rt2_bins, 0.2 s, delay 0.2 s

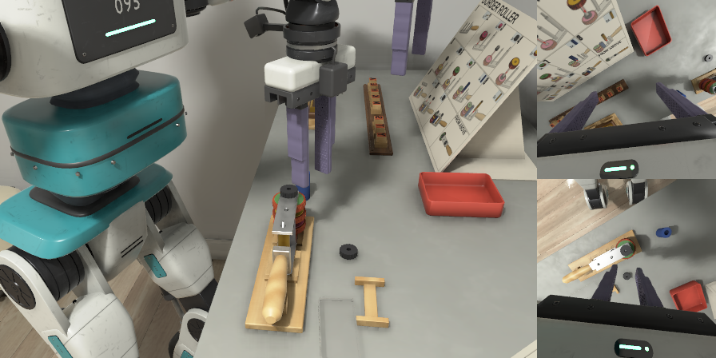R 421 29 948, 1 0 -100, 25 97 0, 40. L 467 348 1031, 0 0 -100, 0 -100 0, 128. Base. Camera 665 -502 1272, -44 74 -50, 87 49 -4

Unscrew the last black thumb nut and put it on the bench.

0 117 128 127 128 129 71 175 128 128 128 128 128 128 0 128 128 128
